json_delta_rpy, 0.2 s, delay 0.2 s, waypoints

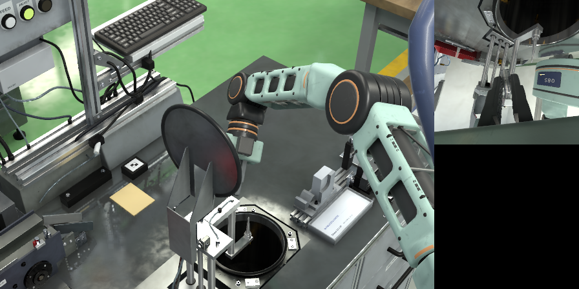R 583 -155 129, -39 72 -57, -69 -64 -34, 12. Camera -4 547 1105, 49 -56 -67, -75 -66 0

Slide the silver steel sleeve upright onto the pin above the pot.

{"arm": {"position": {"x": -25.0, "y": -5.6, "z": 6.4}, "rotation": {"roll": 0.3, "pitch": 11.6, "yaw": -6.5}, "grip": 0.00}}
